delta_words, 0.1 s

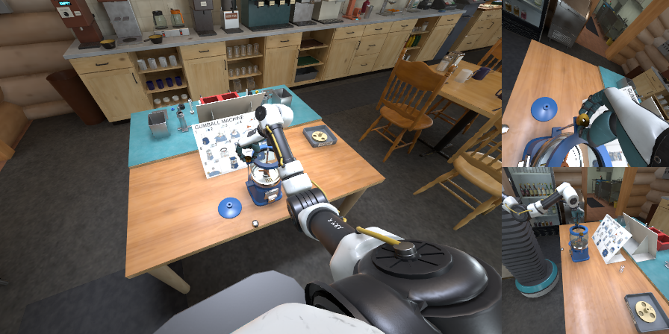R -11 553 544, 0 100 -1, -99 0 13, 18, tips 13 31 124, 24 63 125, 6 64 125, -10 40 61, -21 40 55. Base. Head -25 48. Camera 839, 0 74 67, 100 0 0

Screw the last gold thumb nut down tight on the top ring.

R up 1 cw 29 close 16t504517494i499492497m500490496r500500498l500500499 B500500500 E501500
